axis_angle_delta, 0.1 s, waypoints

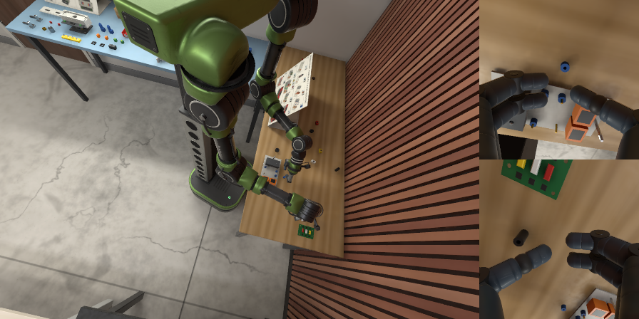R 548 -160 80, 2 -2 -100, -71 -71 0, 14, tips 0 -16 130, 12 15 130, -12 15 130. L 389 12 56, -1 2 -100, 41 -91 -2, 21, tips 0 20 130, 12 -19 130, -12 -19 130. Base. Camera 254 -494 1069, -11 39 -91, 86 50 11

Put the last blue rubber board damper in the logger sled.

right position: 6.3 -3.9 0.0; rotation: 0.04 0.03 -1.00 25.3; gripper: 1.4; thumb: 0.0 0.0 -0.1; index: 0.0 0.0 0.0; middle: 0.0 0.0 0.0
left position: 0.9 -1.1 -1.4; rotation: -0.74 -0.66 0.13 0.6; thumb: 0.0 0.0 -0.1; index: 0.0 0.0 0.0; middle: 0.0 0.0 0.0
base: 0.0 0.0 -0.1
